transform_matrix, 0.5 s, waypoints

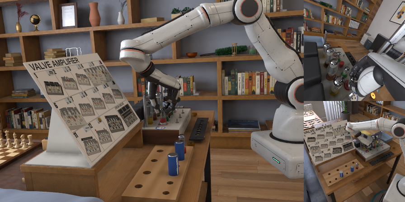R 536 -146 902, 3 -22 -98, -94 -33 4, 13, tips 21 47 176, 34 83 178, 8 81 177, -14 61 79, -31 60 72. Base. Camera 700 1028 1178, -10 -98 -20, -99 12 -6
matrix: 0.330 -0.943 0.034 0.536 -0.919 -0.330 -0.216 -0.146 0.215 0.040 -0.976 0.902; gripper: 0.013; thumb: 0.021 0.047 0.176; index: 0.034 0.083 0.178; middle: 0.008 0.081 0.177; ring: -0.014 0.061 0.079; little: -0.031 0.060 0.072
base: 0.000 0.000 0.000

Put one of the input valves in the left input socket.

matrix: 0.331 -0.943 0.033 0.535 -0.919 -0.330 -0.215 -0.145 0.214 0.041 -0.976 0.898; gripper: 0.000; thumb: 0.024 0.075 0.167; index: 0.031 0.068 0.172; middle: 0.008 0.069 0.171; little: -0.031 0.060 0.071
